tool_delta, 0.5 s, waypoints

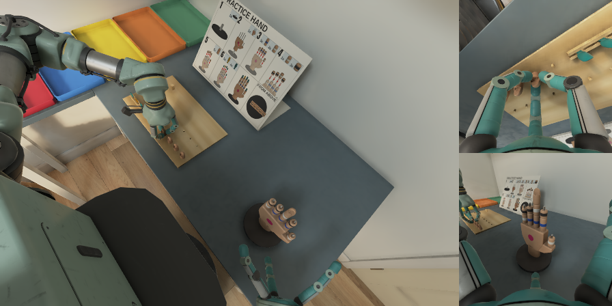R 179 526 34, 16 0 99, 85 50 -14, 142, tips 0 -109 127, 96 55 129, -96 55 129. L -153 661 420, 0 100 0, -61 0 79, 12, tips 0 15 146, 12 -7 146, -11 -6 146. Base. Camera 690, 10 88 46, 99 -11 0

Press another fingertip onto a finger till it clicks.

R500500500t500500500i500500500m500500500 L499501490500500500488t500490495i488507493m511506493 B500500500
